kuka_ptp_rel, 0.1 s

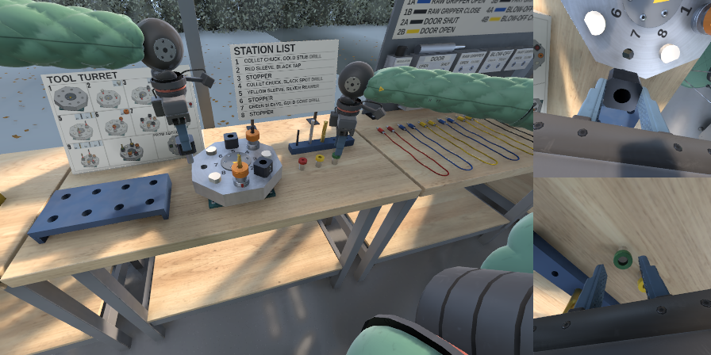R joints 125 83 -123 122 -85 89 -16, 589 -502 66, 0 0 -100, -80 60 0, 44. L joints 116 24 -104 109 111 -80 -12, 660 -50 165, 0 1 -100, -100 4 0, 42. Torso joints 490. Base. Camera 138 -39 458, 69 -31 -66, -41 -91 0

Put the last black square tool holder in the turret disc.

R: PTP_REL {A1 -0.01, A2 -0.03, A3 -0.01, A4 0.04, A5 -0.02, A6 -0.02, A7 0.06}
L: PTP_REL {A1 -0.57, A2 -0.61, A3 0.08, A4 -0.19, A5 -0.23, A6 0.19, A7 -1.27}
L: GRIP(31.8)
